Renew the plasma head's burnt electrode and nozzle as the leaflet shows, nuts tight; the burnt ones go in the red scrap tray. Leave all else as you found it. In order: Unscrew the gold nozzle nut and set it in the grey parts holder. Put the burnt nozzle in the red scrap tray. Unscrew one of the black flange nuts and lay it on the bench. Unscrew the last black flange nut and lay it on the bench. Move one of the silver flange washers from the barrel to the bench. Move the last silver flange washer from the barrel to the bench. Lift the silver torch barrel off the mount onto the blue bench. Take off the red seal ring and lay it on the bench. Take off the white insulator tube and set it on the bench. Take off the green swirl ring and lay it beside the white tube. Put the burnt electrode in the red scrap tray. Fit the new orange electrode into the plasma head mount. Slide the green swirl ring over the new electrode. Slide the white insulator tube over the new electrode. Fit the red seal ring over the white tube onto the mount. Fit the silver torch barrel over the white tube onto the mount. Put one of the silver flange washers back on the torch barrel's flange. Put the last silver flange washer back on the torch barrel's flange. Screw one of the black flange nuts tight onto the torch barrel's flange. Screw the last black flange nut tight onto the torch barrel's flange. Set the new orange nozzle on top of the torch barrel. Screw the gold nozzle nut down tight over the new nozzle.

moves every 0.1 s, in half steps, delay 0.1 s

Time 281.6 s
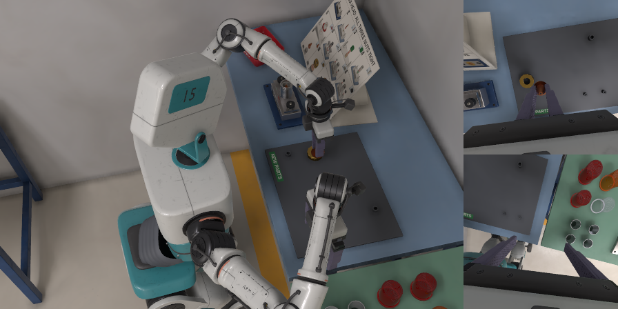C554 R547820403500600500532500405128e524783338 L554837494507600501521499402023e493762538

L471476605502500494500e435496573
L470476602502500494500e434502568
L470476602502500494500e434506562
L471474605504500495500e433510559
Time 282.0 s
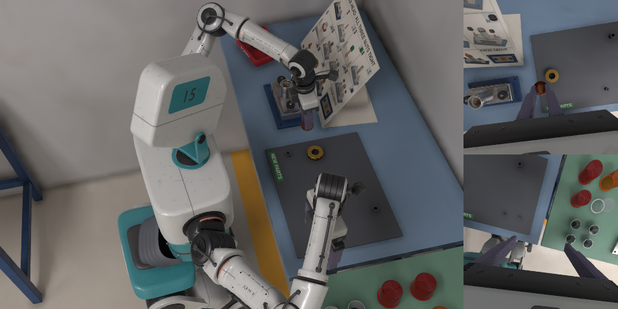C554 R547820403500600500532500405128e524783338 L548833513512599502521499402023e478761555

L471474605502500494500e433516554
L472476604502500494500e433520551
L470478602502500494500e435524545
L469484604504500495500e439528540
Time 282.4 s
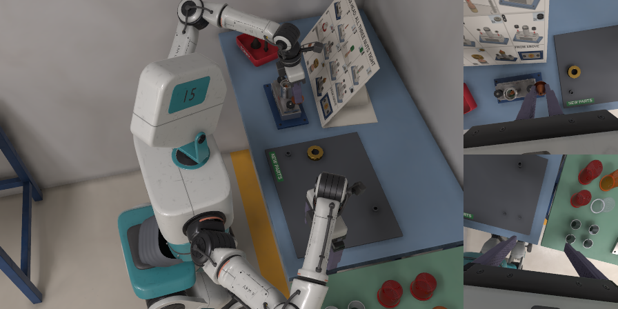C554 R547820403500600500532500405128e524783338 L541827536517599503521499402023e463765568

L471492598502498494500e442532536
L478510578
L485526553503500497500
L494526526
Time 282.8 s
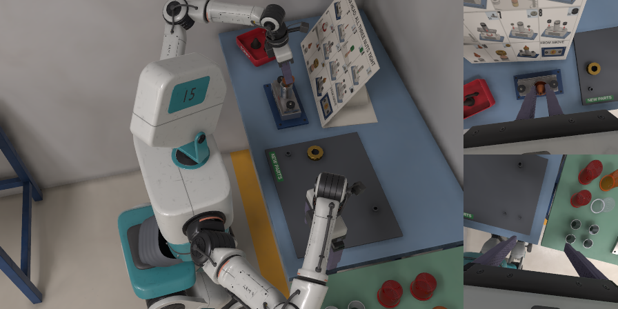C554 R547820403500600500532500405128e524783338 L535827558521598504521499402023e450772576

L499516507
hold
hold
hold
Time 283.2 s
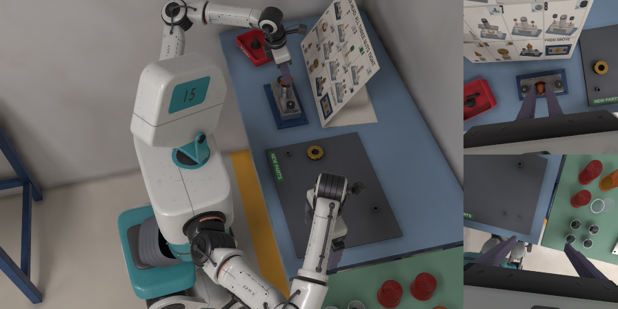C554 R547820403500600500532500405128e524783338 L534830560521598505521500402023e448774578

L500502500
L500506500
L499510502
L497508500
L493504499
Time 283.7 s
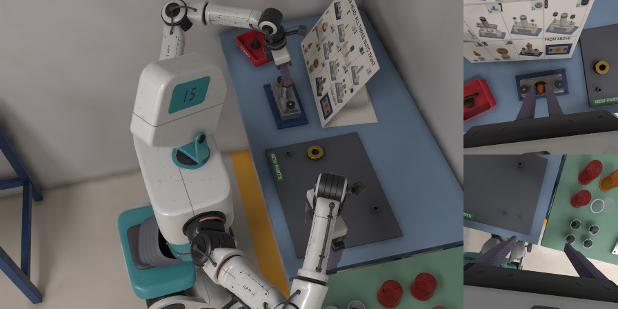C554 R547820403500600500532500405128e524783338 L534832560521598505521500402023e448775578

L493502499498500506500e509506502
L497502500496500517500e533500494
L501504498495500525500
L501504498495500525500
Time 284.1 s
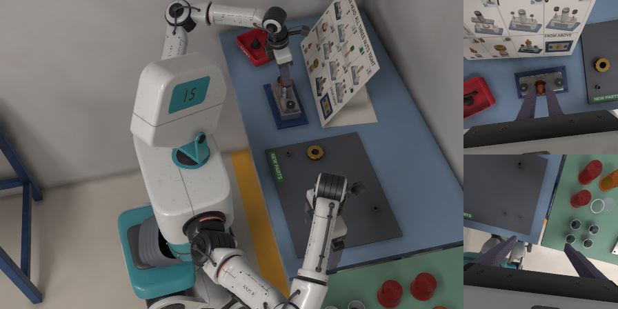C554 R547820403500600500532500405128e524783338 L534832560513599502521500402023e451776578

L503504500495500522500
L503504500497500513500
L500504500
hold
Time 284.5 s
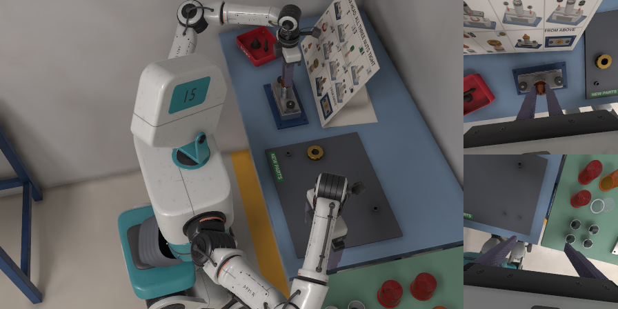C554 R547820403500600500532500405128e524783338 L534833560500600499521499402023e460774574

hold
L500500500502500501500
hold
L500500500500500500513
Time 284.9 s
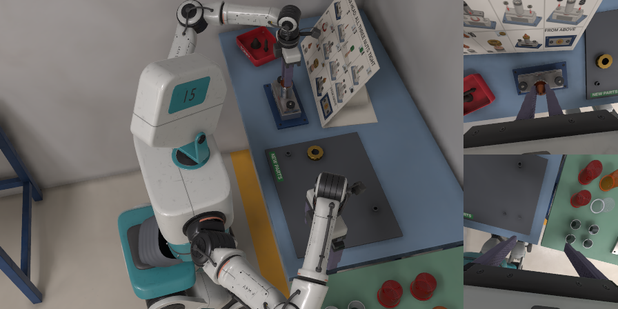C554 R547820403500600500532500405128e524783338 L534834560500600500521500402023e460774575

hold
hold
hold
hold
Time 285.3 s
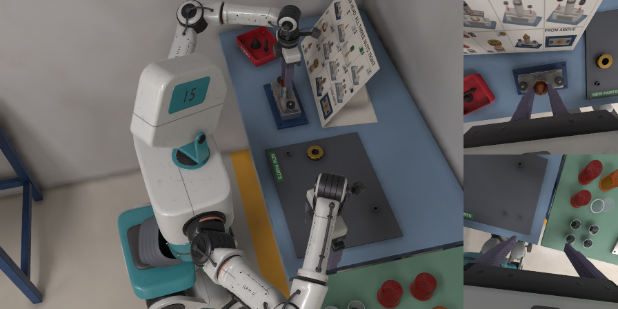C554 R547820403500600500532500405128e524783338 L534834560500600500521500402035e460774575

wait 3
L500468500
L502436494500500500528
L512436466
L524460437
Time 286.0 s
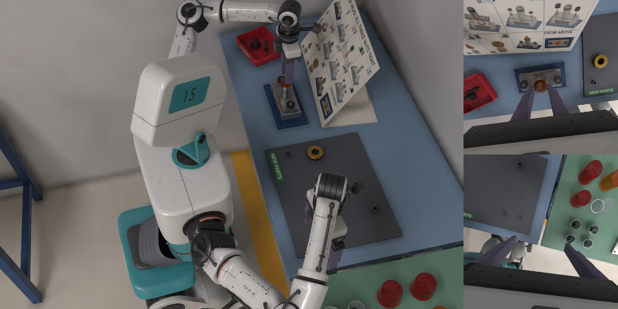C554 R547820403500600500532500405128e524783338 L534829560500600500521500402036e461771573

L532488417
L532512410e545478464
L531532412500502500500
L530546416
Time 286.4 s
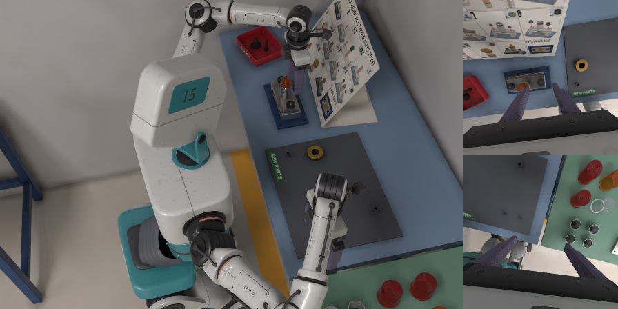C554 R547820403500600500532500405128e524783338 L540823543500600500521500402064e470766566

L530554419
L529554420
L529554420498502499500
L529554420e549506460
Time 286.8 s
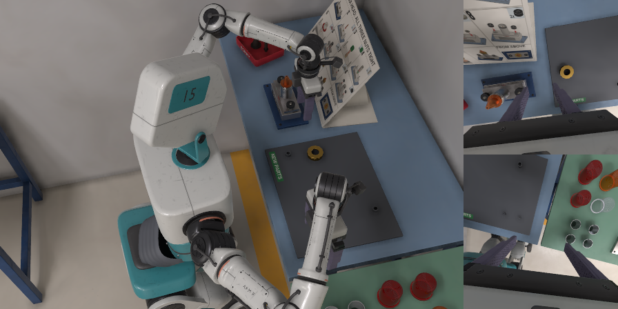C554 R547820403500600500532500405128e524783338 L547834525500600501520501402064e480766559

L529554423
L527552429
L519548446
L512542463498502499500
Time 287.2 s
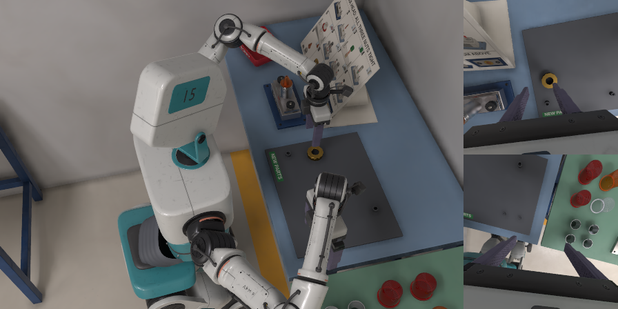C554 R547820403500600500532500405128e524783338 L553844510500600500519501402064e492769550

L508530481
L504518493
hold
hold
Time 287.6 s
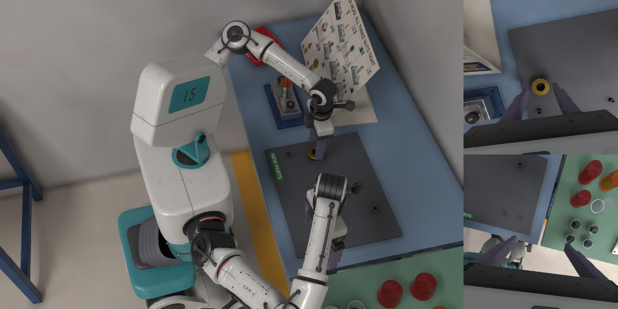C554 R547820403500600500532500405128e524783338 L555853503500600500518500402064e496772547

hold
hold
L499516502
L499530502
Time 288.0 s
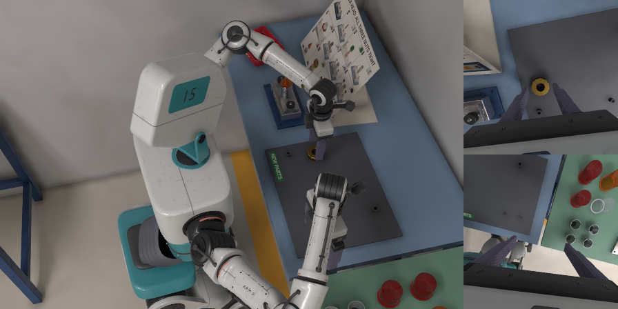C554 R547820403500600500532500405128e524783338 L555853503500600500518500402064e495772547

L499532502
L500524500
L500512500
hold
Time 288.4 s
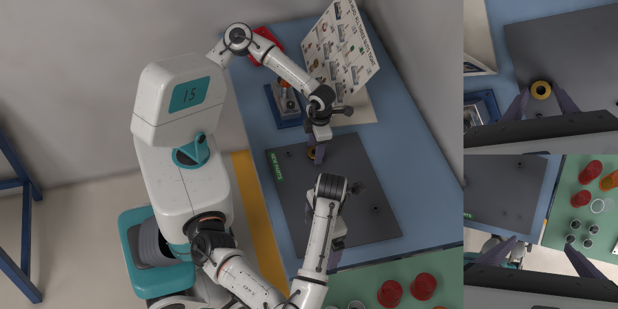C554 R547820403500600500532500405128e524783338 L555859503500600500518500402064e497774548

hold
L500500500500500500460
L500500500500500500460
L500500500500500500460
L500500500500500500460
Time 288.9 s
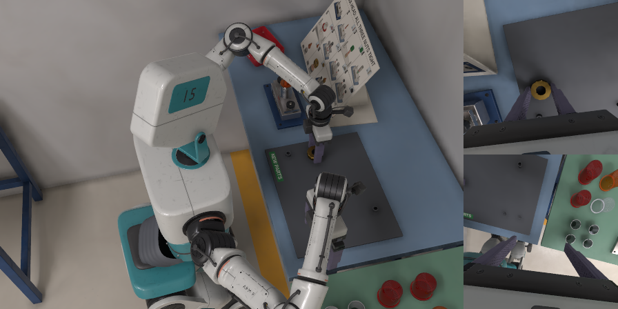C554 R547820403500600500532500405128e524783338 L555859503500600500518500402050e497774548

L500498500500500500490
L500494500500500500490
L500486503500498500490
L495464519500488500500
L488442537500476500500
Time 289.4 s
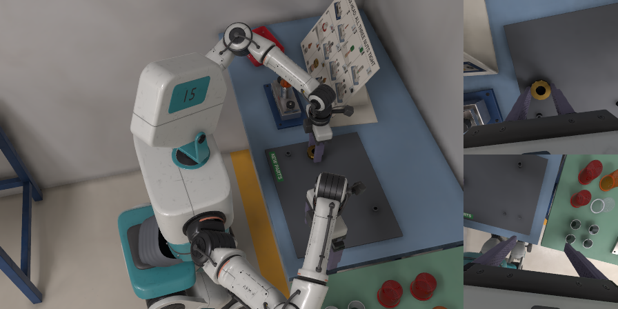C554 R547820403500600500532500405128e524783338 L555858504500600500519500402050e496774548

L479434558500470500500
L473436571500468500500e447468534
L471440577499466502500
L471440580500466503500
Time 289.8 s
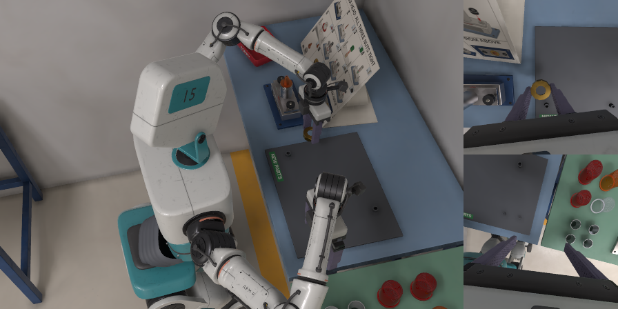C554 R547820403500600500532500405128e524783338 L551845515501600500539499408050e487768554

L471440580502466501500
L472440578502466501500
L472442578502466501500
L472444578502466501500
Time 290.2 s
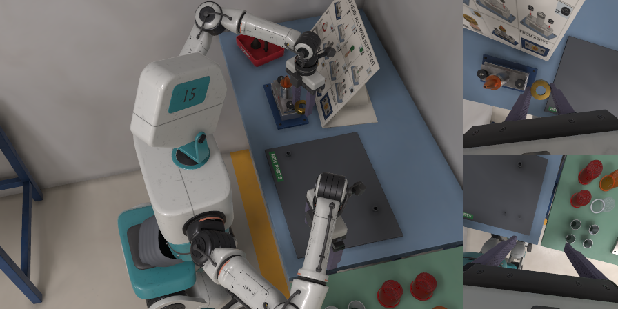C554 R547820403500600500532500405128e524783338 L544832533500600499562499421050e474764562

L471450582502466501500e453490516
L469462586502466501500e456494516
L470490581500466500500
L475522572500470500500
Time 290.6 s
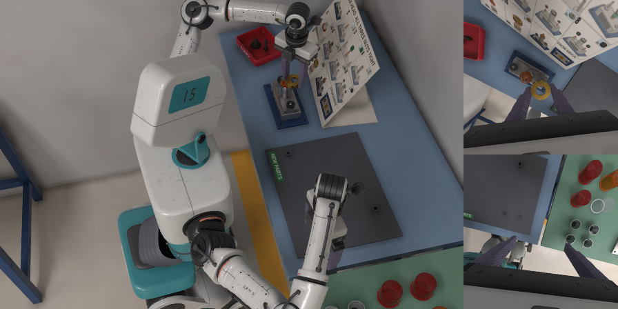C554 R547820403500600500532500405128e524783338 L539822548500600499578500437050e464763566

L486540543502482501500e486534530
L497544513
L500536500
L498524499
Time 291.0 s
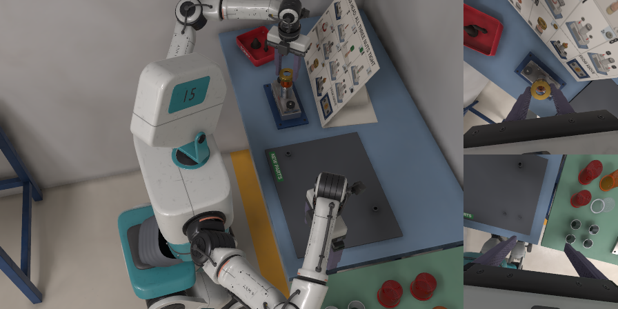C554 R547820403500600500532500405128e524783338 L534827561500600500588500453050e460769572

L500512500
hold
hold
hold
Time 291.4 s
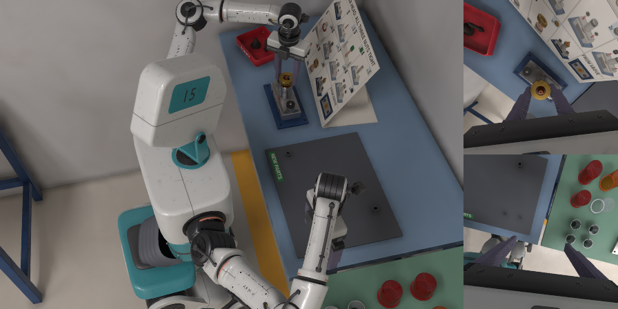C554 R547820403500600500532500405128e524783338 L534831560500600500588500452050e460770573

hold
L500502497
L500506497
L498508499
L497510500
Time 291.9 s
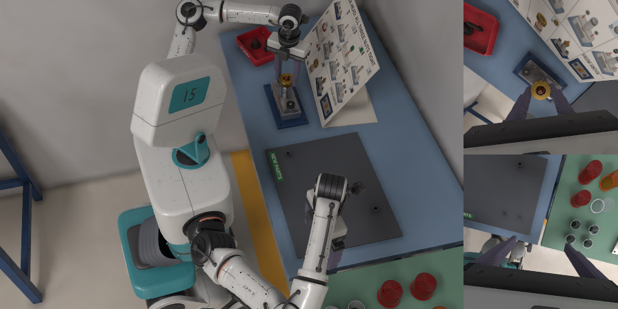C554 R547820403500600500532500405128e524783338 L534832560500600500588500452050e460770573

L500510500e502512507
L500512500e502516510
L500512500e499512507
L500510500e499510504
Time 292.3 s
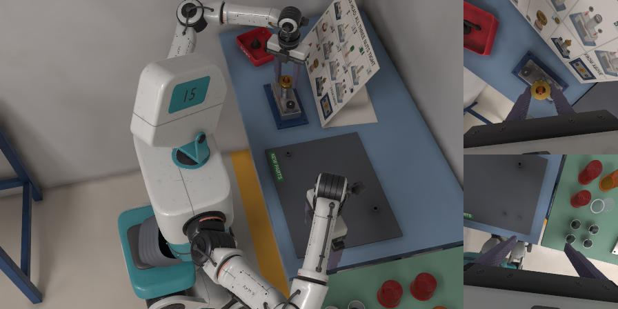C554 R547820403500600500532500405128e524783338 L534835560500600500588500452050e460772574

hold
hold
L498502499499508502500
L498502499499546502500
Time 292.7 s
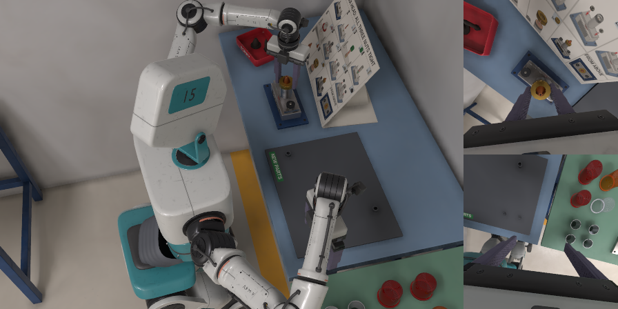C554 R547820403500600500532500405128e524783338 L534836560500600500588500452050e460773575

L498502499499586502500
L498502499499606502500
L498502499499610502500e503510505
L498502499499610502500
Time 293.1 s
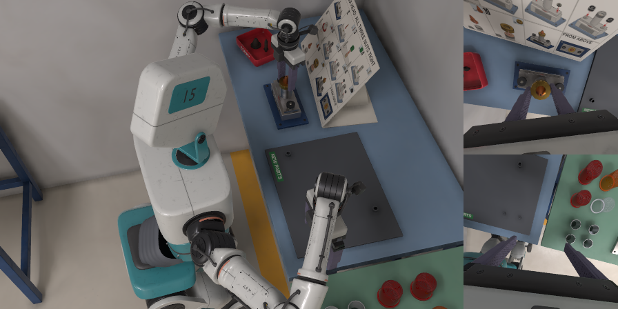C554 R547820403500600500532500405128e524783338 L534836560501600500550500413050e461776576

L498502499500610500500
L498502499500610500500
L500502497502610501500e504508501
L500502497502610501500
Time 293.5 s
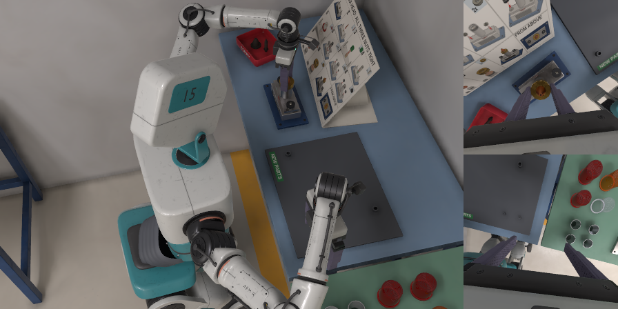C554 R547820403500600500532500405128e524783338 L534836560500600500460500408050e461779577

L500502497500610500500
L500502497500610500500
L500502497500610500500e503506503
L500502497500610500500
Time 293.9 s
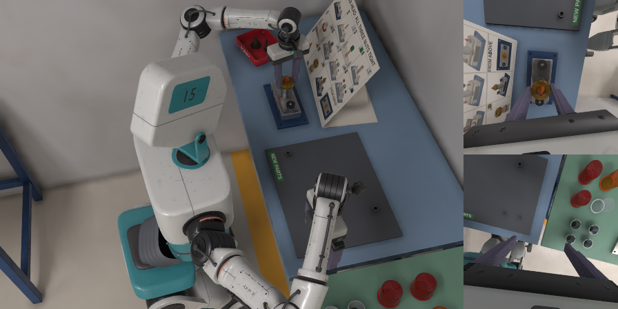C554 R547820403500600500532500405128e524783338 L534836560500600500409500458050e462782578

L500502497500610500500
L498502496500610500500
L498502496500610500500e499506502
L497502497500610500500
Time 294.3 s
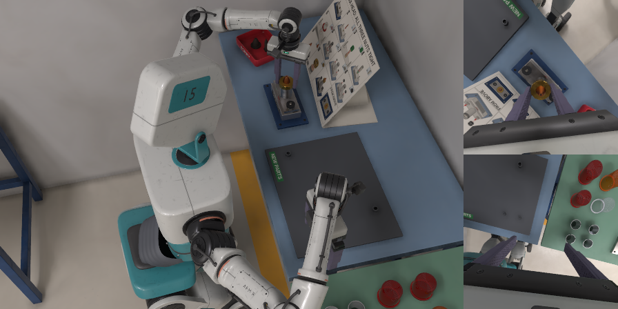C554 R547820403500600500532500405128e524783338 L534836560500600500413500549050e463784578

L497502497500608500500
L497502497500598500500
L497502497500580500514e497506503
L497502497500546500500
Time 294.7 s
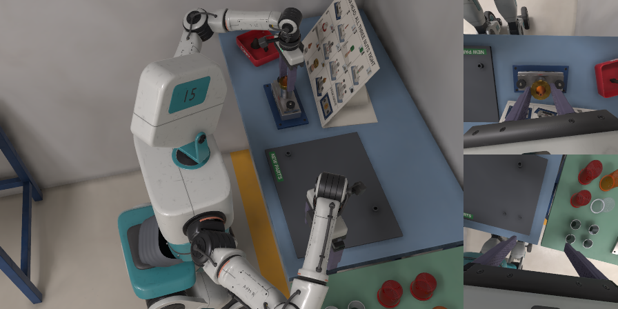C554 R547820403500600500532500405128e524783338 L534836560500600500470500596050e464785579

hold
L497502497500502500500
hold
hold
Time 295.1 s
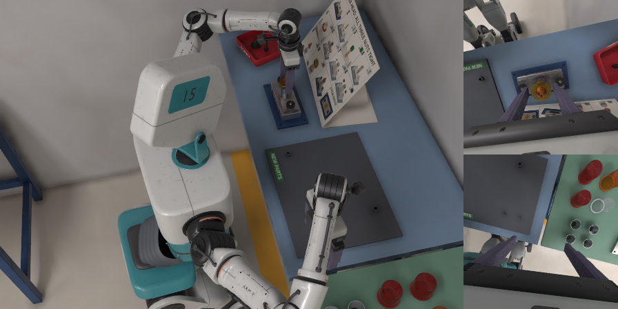C554 R547820403500600500532500405128e524783338 L534836560499600500484500599064e463786579

hold
hold
L502500501500454500500
L502500501500408500500e497490497
L500500500500392500500
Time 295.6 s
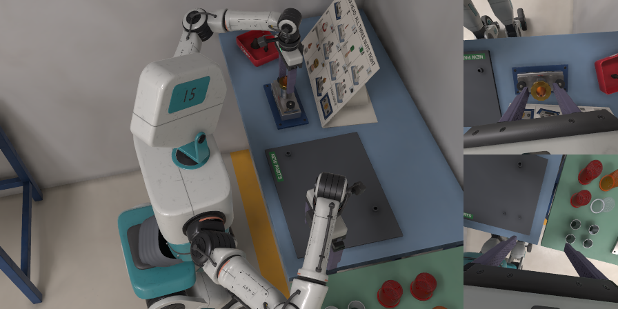C554 R547820403500600500532500405128e524783338 L534836560500600500460500592064e463785579

L498500499500390500500
L500500500500390500500
L500500500500390500500e494488498
L500500500500390500500
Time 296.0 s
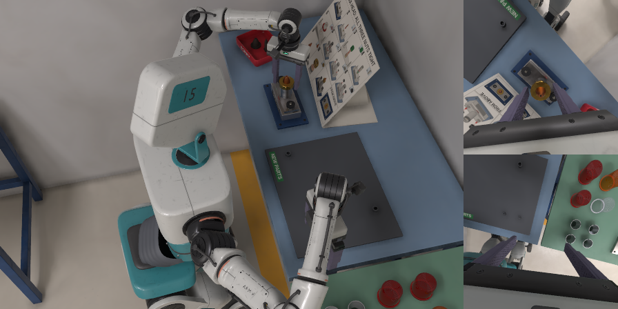C554 R547820403500600500532500405128e524783338 L534836560500600500405500533064e463784578

L500498500501390498500
L500500500500390500500e495488496
L500500500500390500500
L502498501500390500500
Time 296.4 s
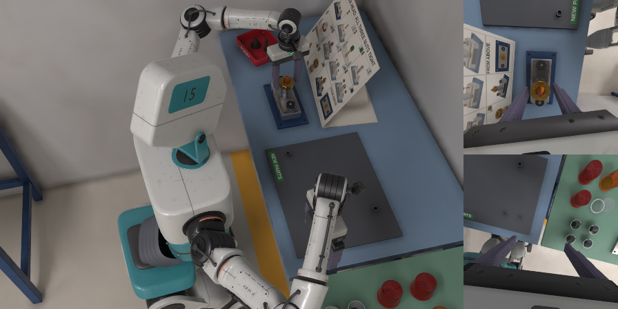C554 R547820403500600500532500405128e524783338 L534836560500600500412500452064e462781578

L500500500498390499500
L500500500500390500500e494486495
L500500500500392500500
L501498498501392498500
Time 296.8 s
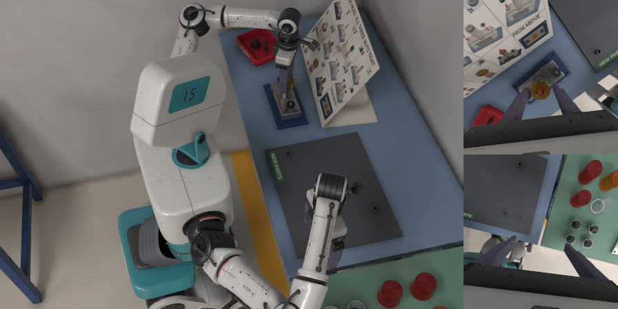C554 R547820403500600500532500405128e524783338 L534836560500600500477500403064e461779577

L500500500500390500500
L500500500500390500500e498484493
L500500500500390500500
L500500500500390500500
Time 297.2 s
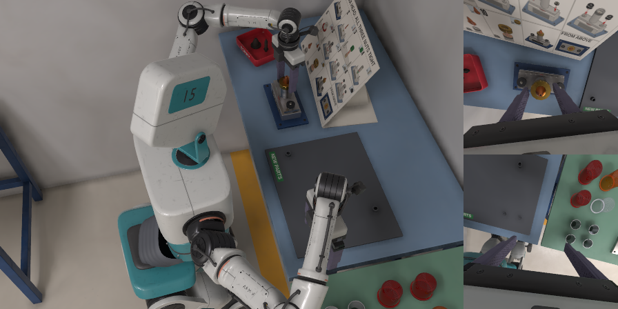C554 R547820403500600500532500405128e524783338 L534836560500600500557500418064e461776576

L499500502500390500500e499484492
L502500501500392500500
L501498498500392500500
L500500500500390500500e502500501
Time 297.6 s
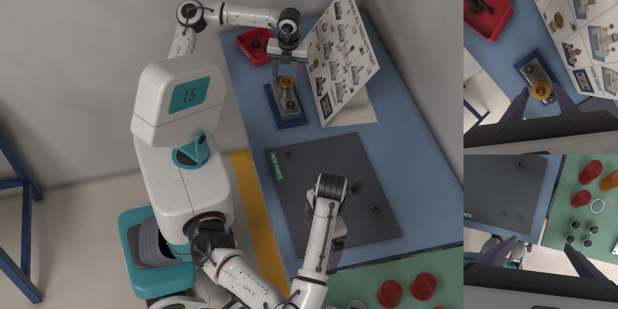C554 R547820403500600500532500405128e524783338 L534836560500600500599500486064e460773574

L500500500500394500500
L499502502499410502500
L500500500500434500460
L500500500500464500460
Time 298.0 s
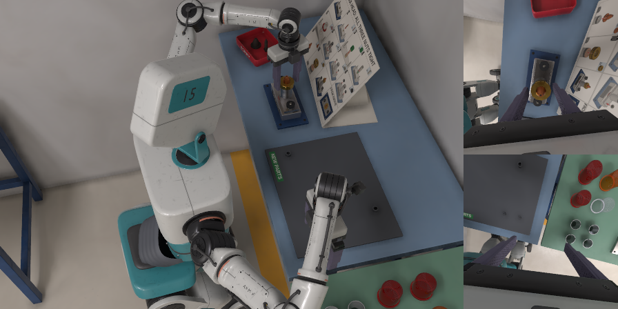C554 R547820403500600500532500405128e524783338 L534836560500600500586500550064e460772574

L500500500500488500460
L500500500500498500460
L500500500500500500490
L500500500500500500490
L500500500500508500490
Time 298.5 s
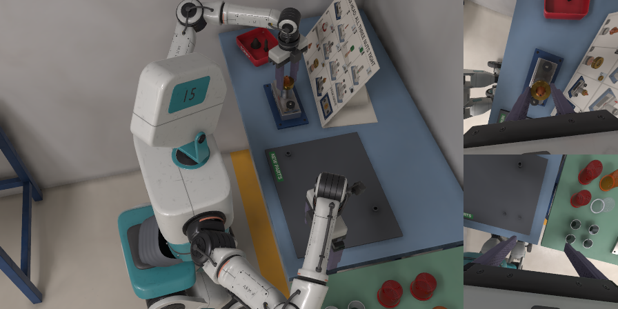C554 R547820403500600500532500405128e524783338 L534836560500600500577500564050e460772574

L500500500500548500500
L500500500500588500500
L500500500500606500500e502510504
L500500500500610500500
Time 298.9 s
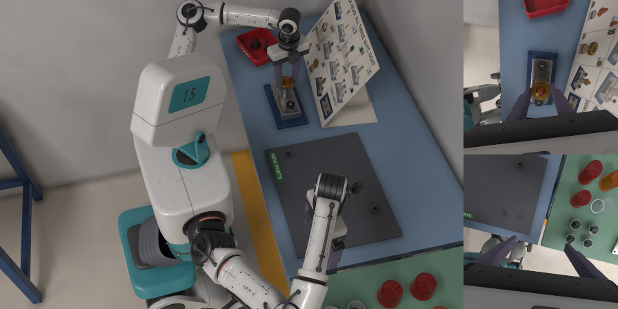C554 R547820403500600500532500405128e524783338 L534836560500600500594500534050e460773575

L500500500500610500500
L500500500500610500500
L500500500500610500500
L500500500500610500500e502508504
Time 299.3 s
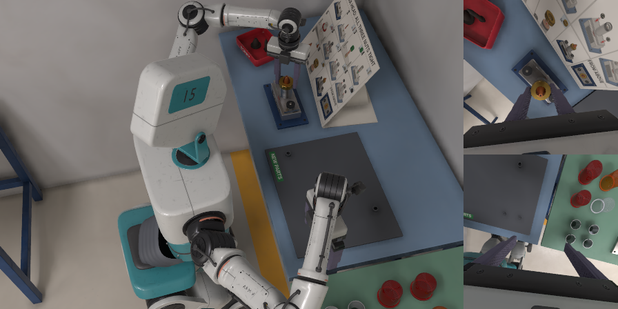C554 R547820403500600500532500405128e524783338 L534836560500600500588500453050e461776576

L500500500500610500500
L500500500500610500500
L500500500500608500500
L500500500500608500500e500508503
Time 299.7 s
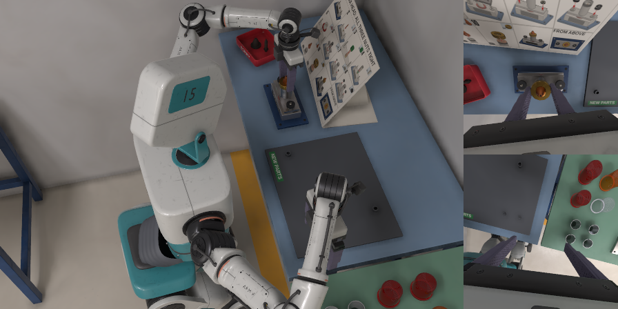C554 R547820403500600500532500405128e524783338 L534836560500600500535500406050e462779577

L500500500500610500500
L500500500500610500500
L500500500500610500500
L500500500500610500500e499504502
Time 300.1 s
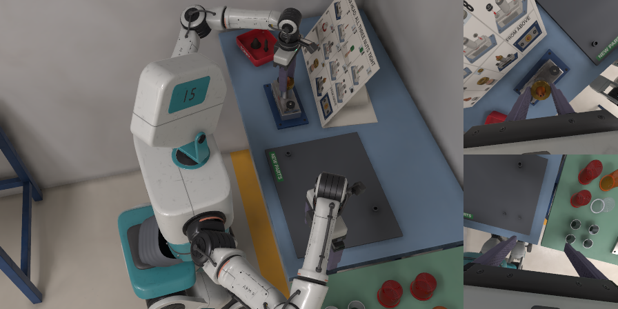C554 R547820403500600500532500405128e524783338 L534836560500600500445500416050e462781578

L500500500500610500500
L500500500500610500500
L500500500500610500500
L500500500500610500500
